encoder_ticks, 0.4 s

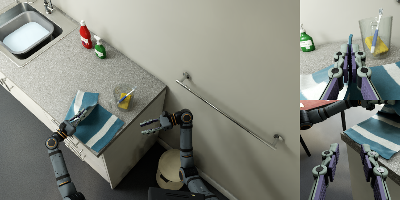R joints 48 -11 87 74 -105 138, 530 72 134, -13 96 -24, 99 11 -8, 36. L joints 33 49 68 132 -61 97, 658 396 114, 70 -70 15, -69 -71 -13, 2. Torso joints 544. Camera -105 162 1505, 50 -8 -86, -9 -100 5
2595,1920,3036,2891,857,3620,36,2420,2606,2822,3554,1353,3152,2,544

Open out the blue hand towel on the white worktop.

2595,1920,3036,2890,858,3620,36,2341,2687,2934,3572,1201,2921,0,544
